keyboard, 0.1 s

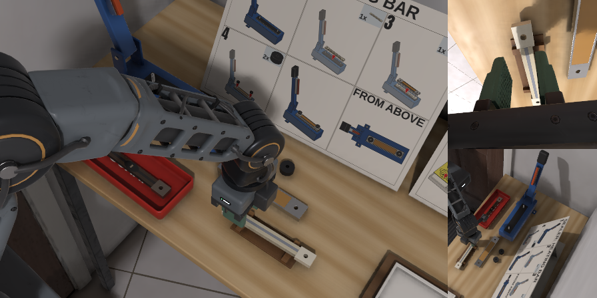R 44 752 424, -1 100 0, 59 0 81, 30. Camera 815, 2 81 58, 100 -2 0

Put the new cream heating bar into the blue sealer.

> d15 f1 s9
